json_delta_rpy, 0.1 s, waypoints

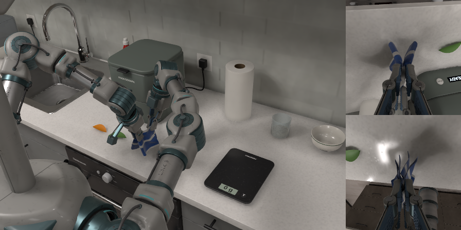R 539 102 123, -26 20 -94, -4 -98 -20, 3. L 466 111 123, 36 17 -92, 4 98 19, 7. Base. Camera -233 -583 888, 65 49 -58, 56 -82 -7

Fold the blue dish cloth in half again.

{"right": {"position": {"x": 0.3, "y": -0.1, "z": -0.2}, "rotation": {"roll": -0.2, "pitch": 0.0, "yaw": -0.1}, "grip": 0.00}, "left": {"position": {"x": 0.1, "y": 0.3, "z": -0.1}}}
